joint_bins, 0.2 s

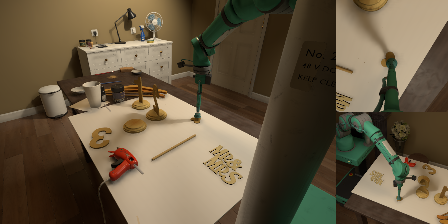R joints -68 48 13 60 -19 69 104, 322 636 24, 0 0 -100, 82 57 0, 40. Torso joints 505. Camera -233 123 447, 53 71 -47, 80 -60 0

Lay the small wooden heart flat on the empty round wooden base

128 128 129 129 129 126 129 0 128
